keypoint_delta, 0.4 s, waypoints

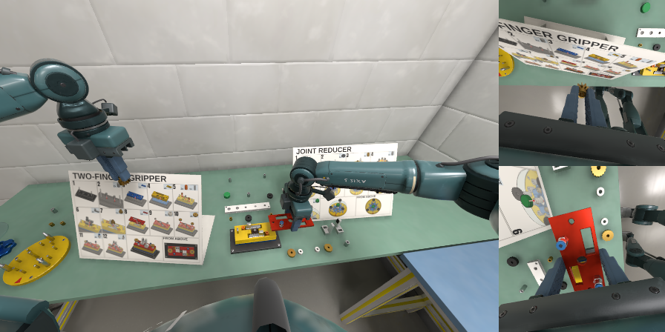R 139 481 327, -1 100 0, 12 0 -99, 55. L -316 268 306, 0 100 0, 100 0 -9, 12. Base. Head 5 38. Camera 597, 0 62 79, 100 0 0

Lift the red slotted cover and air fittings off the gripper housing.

R561552504501500488498499508 L500501500488499500512499499 B500500500
